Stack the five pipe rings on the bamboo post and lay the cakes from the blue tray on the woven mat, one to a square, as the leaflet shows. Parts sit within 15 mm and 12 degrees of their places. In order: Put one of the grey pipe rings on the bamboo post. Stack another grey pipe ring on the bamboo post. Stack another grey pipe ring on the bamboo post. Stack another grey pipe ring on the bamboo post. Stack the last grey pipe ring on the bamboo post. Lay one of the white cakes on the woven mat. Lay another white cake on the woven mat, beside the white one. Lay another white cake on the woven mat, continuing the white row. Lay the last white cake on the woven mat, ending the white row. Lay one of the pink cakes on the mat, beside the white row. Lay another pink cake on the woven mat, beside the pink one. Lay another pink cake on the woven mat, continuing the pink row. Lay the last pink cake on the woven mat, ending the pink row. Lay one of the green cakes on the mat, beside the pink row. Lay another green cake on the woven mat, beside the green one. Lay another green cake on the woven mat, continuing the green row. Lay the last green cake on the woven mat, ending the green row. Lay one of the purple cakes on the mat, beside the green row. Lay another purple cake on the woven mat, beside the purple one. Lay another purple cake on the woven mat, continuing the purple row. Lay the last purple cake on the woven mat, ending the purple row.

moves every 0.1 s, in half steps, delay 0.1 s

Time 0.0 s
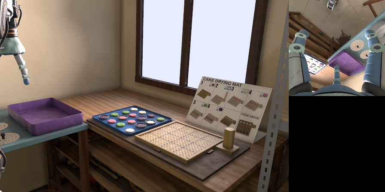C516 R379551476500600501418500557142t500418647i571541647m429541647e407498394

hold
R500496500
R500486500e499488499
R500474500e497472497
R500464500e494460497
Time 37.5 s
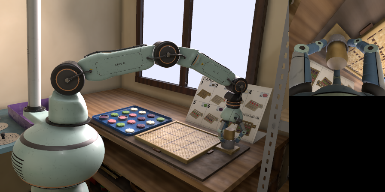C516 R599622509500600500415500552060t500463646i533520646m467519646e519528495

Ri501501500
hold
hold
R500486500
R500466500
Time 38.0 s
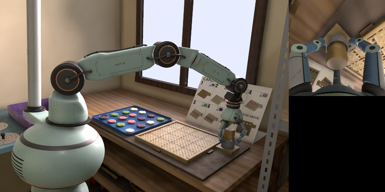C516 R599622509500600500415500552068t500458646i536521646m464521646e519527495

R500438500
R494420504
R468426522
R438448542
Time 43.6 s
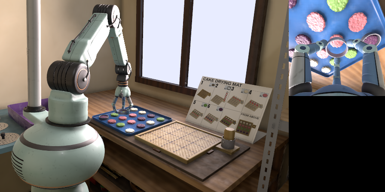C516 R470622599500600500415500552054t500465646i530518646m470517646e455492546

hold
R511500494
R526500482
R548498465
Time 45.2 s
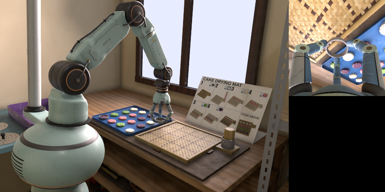C516 R529620558499600500414499552054t500465646i530518646m470517646e486491523

R588484440
R586480441
R584476441
R584472441
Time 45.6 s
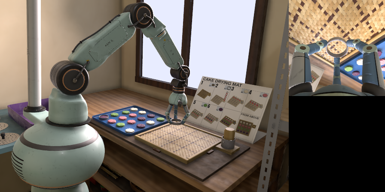C516 R545616546499600500415499552054t500465646i530518646m470517646e492492517

R586470441
R585470443
R585468443
R583472442
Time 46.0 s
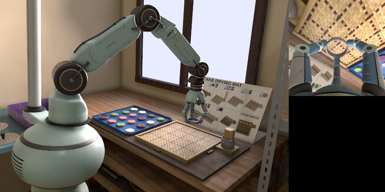C516 R564609533500600500415500552054t500465646i530518646m470517646e499495509

R584478441
R589484438501500498500
R588490440
R583498442
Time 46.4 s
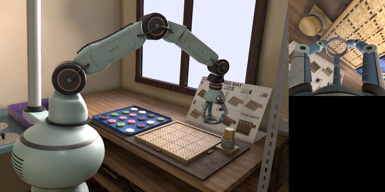C516 R586604518500600500415500552054t500465646i530518646m470517646e509506500

R574504448
R556506462
R533504476
R515502489
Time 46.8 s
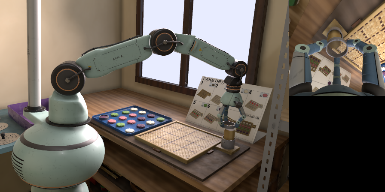C516 R598605509500600500415500552054t500465646i530518646m470517646e516519495

hold
hold
hold
R500514500
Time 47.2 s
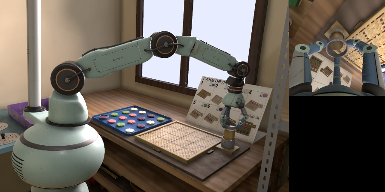C516 R598605509500600500415500552054t500465646i530518646m470517646e516519495

R500530500
R500544500m510493497
R500550500
R500542500
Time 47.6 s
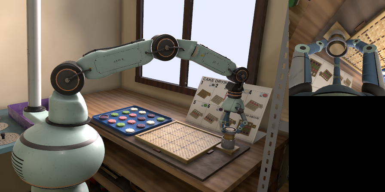C516 R598612509500600500415500552054t500465646i530518646m470517646e517522495

R500528500
R500518500
R500510500t500507499i492495498m508496498
Rt500502499i497498499m503499499
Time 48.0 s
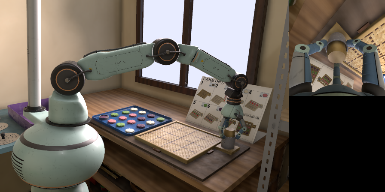C516 R599618509500600500415500552054t500465646i530518646m470517646e518526495

Rt500499500i501500500m499500500
Rt500497500i503502500m497501500
Rt500495500i504502500m496502500
Rt500494500i505503500m494504500
Rt500496500m496503500
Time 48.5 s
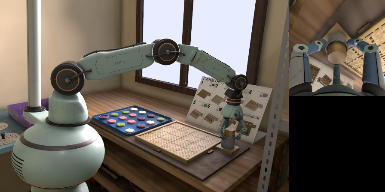C516 R599618509500600500415500552063t500460646i534520646m466519646e518526495

Ri502501500m498502500
hold
hold
R500486500
R499468502
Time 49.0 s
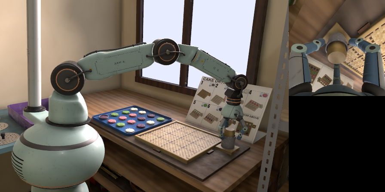C516 R599617509500600500415500552068t500458646i536521646m464521646e518525495

R497442503
R486426509
R455440527
R425468543
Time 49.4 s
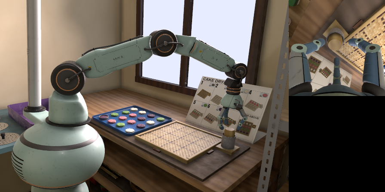C516 R596605511501600500415501552068t500458646i536521646m464521646e516518495

R409488550499502502500
R405498555499504502500
R405504555499504502500
R406506553499506502500
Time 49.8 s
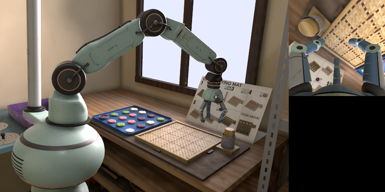C516 R576603522501600500416501554068t500458646i536521646m464521646e505500501

R408508552501506503500
R406510553501506503500
R406512553500508500500
R408512554500508500500
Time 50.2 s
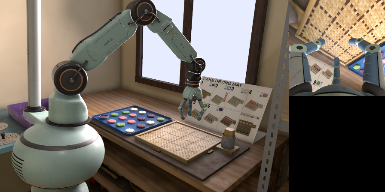C516 R555605534500600500418500558068t500458646i536521646m464521646e494489507

R408512554499510502500
R408510554499510502500
R405510555501510503500
R408512554501510503500
